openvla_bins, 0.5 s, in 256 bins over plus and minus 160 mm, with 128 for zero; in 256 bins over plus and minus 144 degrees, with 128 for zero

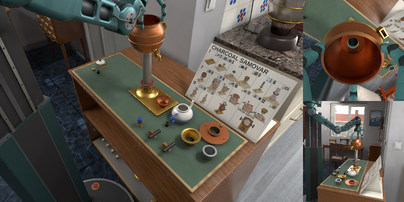R -21 -341 916, 0 74 67, 70 48 -53, 117, tips 0 -69 153, 57 33 153, -58 33 153. Base. Camera 778, 0 -74 -67

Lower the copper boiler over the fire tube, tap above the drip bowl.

128 141 141 128 128 128 176 128 128 128 128 128 128 128 127 128 128 128 128
